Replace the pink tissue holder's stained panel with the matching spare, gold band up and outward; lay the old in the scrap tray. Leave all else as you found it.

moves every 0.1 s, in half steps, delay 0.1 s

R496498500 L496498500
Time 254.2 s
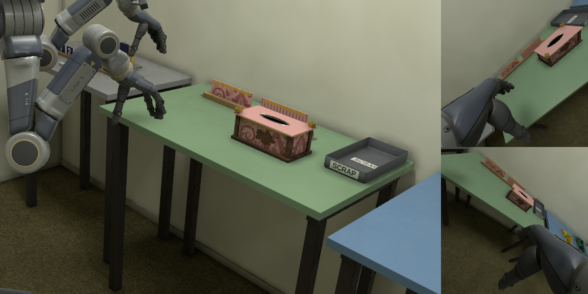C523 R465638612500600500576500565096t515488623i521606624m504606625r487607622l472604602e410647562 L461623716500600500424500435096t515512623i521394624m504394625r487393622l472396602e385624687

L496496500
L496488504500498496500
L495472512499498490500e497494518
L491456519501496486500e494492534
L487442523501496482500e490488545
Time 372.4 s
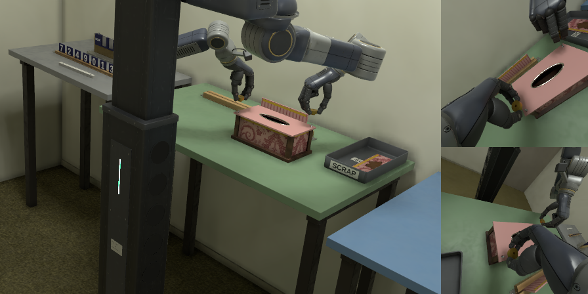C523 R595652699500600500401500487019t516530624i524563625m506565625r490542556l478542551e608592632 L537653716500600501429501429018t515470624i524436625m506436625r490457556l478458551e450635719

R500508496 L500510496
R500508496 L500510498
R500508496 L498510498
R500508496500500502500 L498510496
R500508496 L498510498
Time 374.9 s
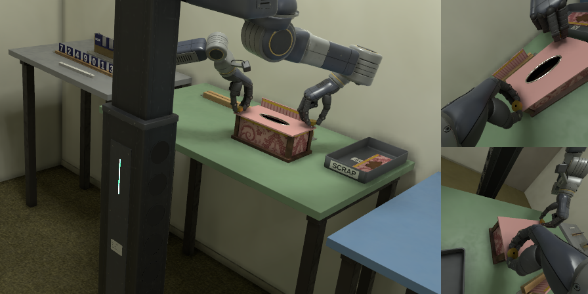C523 R595661698499600500401499487019t515530624i523563625m506565625r490543556l478542551e606596633 L537661716500600500429500429018t515470624i524436625m506436625r490457556l478458551e445636715

hold
hold
hold
hold
R498500498500540500500t501512496i500496499m499493498 L500500498500540500500t501487496i498507498m500505498e470466530
R498500498500582500500t501513496 L500500498500580500500t501486496i498508498
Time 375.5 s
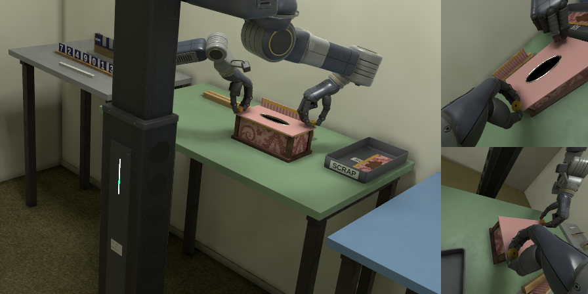C523 R595662698500600500401500490019t515530624i523563625m506565625r490543556l478541551e608597629 L537662716500600500427500432018t515470624i524436625m506436625r490457556l478458551e443633717

R500500498500596500500t501514496i499495499m499491497e524522398 L498500496500596500500t501484495i499508498m500506498
R500500498500596500500m500491497e519512403 L498500496500598500500
R500500498500594500500 L498500498498594498500
R500500498500590500500e508498421 L498500498498590498500e507420552
R502498498500584500500 L500500498498584498500
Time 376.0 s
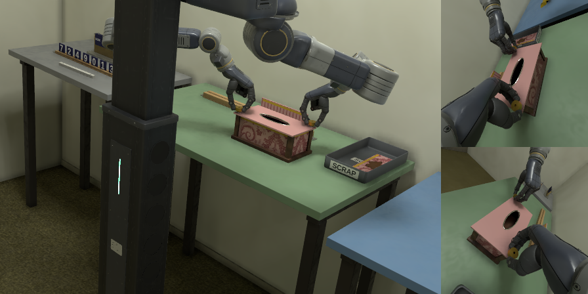C523 R595662698500600500423500564018t516531624i524563625m506565625r490543556l478541551e612601608 L537662716499600500400499504018t515469624i524436625m506436625r490457556l478458551e434613732

R502498498502578500500 L500500496498578498500
R502500498502574500500e502488470 L500498496500574498500
R500500498500572500500e491524478 L500498496500572500500
R500500498498572500500e477564485 L500500496500572500500
R502500498498576500500e470574498 L500500496500576500500
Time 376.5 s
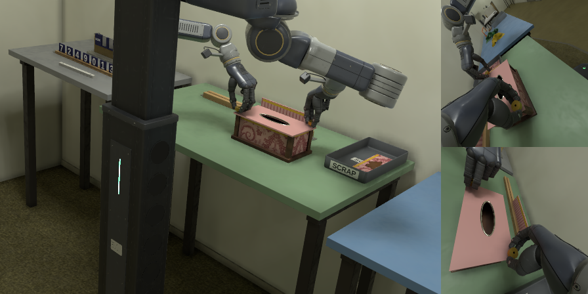C523 R595662698499600500484500599018t516531624i524564625m506565625r490543556l478541551e612600596 L537662716500600500428500569018t515469624i524436625m506436625r490457556l478458551e444605740

R504500498500582498500 L500500496500582500500
R504500498500588498500 L498500496500588500500
R504500498500594498500e473550554 L498500496500592500500e595482511
R504500498500586498500t500508498i499495499m500494498 L498500496500584500500t501491497i499506498m500505498
R502498498500552498500t499502500i500499500m500499500 L500500498500550500500t500498500i500501500m500501500
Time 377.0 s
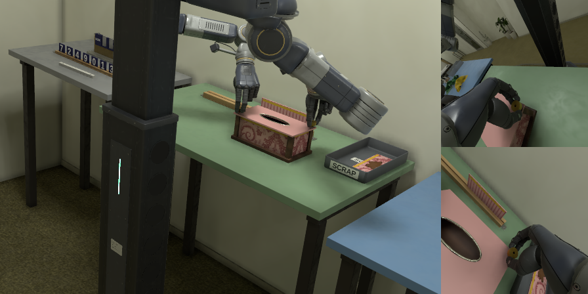C523 R595662698499600500558501581018t517531624i524564625m506565625r490543556l478541551e604617601 L537662716500600499497501600018t515469624i524436625m506436625r490457556l478458551e465602744

R502500498500508498500t499500500i500501500m500502500 L498500500502506500500t500501500i500499500m500499500
R500500496498454500500t499499500i500503500m500503500e518476469 L498500500502454500500t500502500i500497500m500497500e456506500
R500500496498416500500t500498499i500504500m500504500 L498500500502418500500t500503500i500496500m500496500
R500498498500406500500t500497499i500504500m500504500e533444448 L500498500500408500500t500504500i500495500m500496500r500501501l500500501e409520489
R498498498502408500500i500503500 L500498500500410500500t500504500m500497500r500502504l500501504
